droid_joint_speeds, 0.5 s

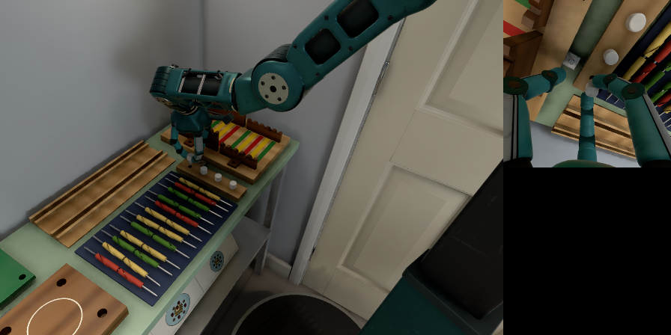R joints -25 27 48 -41 -80 -79, 500 113 58, 0 0 -100, -38 92 0, 32, tips 0 -39 153, 15 9 155, -15 8 155. Torso joints 823. Base. Camera -108 453 653, 54 -50 -67, -60 -79 10

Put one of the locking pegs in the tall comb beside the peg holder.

[0.01, -0.03, 0.12, 0.01, -0.07, -0.07, 0.88, 0.000, 0.000, 0.000, 0.000, 0.000, 0.000, 0.000, 0.000, 0.000, 0.000, 0.000, 0.000, 0.000]
